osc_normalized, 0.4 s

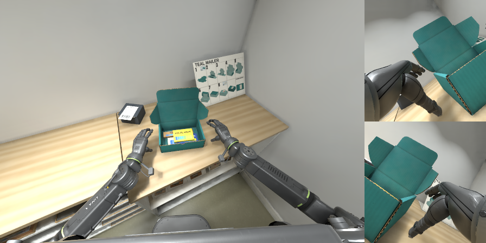R 507 -171 941, 63 36 -69, 68 17 71, 81, tips 13 -11 103, 18 87 105, 3 90 105, -11 90 102, -23 88 86. L 469 133 937, 69 -23 -69, -70 4 -71, 81, tips 13 11 103, 18 -89 104, 3 -90 105, -11 -90 102, -24 -88 86. Base. Head -3 48. Camera 131 -5 1444, 67 -3 -74, -5 -100 0

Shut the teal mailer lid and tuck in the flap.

[0.063, -0.080, 0.083, 0.222, 0.240, 0.078, -0.57, -0.001, 0.076, 0.004, -0.003, -0.083, 0.002, 0.000, -0.086, 0.000, 0.000, -0.079, 0.001, 0.000, -0.054, 0.026, 0.074, 0.092, 0.087, -0.263, 0.196, -0.072, -0.61, -0.002, -0.073, 0.006, 0.000, 0.083, 0.005, 0.000, 0.085, 0.000, 0.000, 0.082, 0.001, 0.003, 0.044, 0.024, 0.000, 0.000, 0.000, 0.000, 0.000]
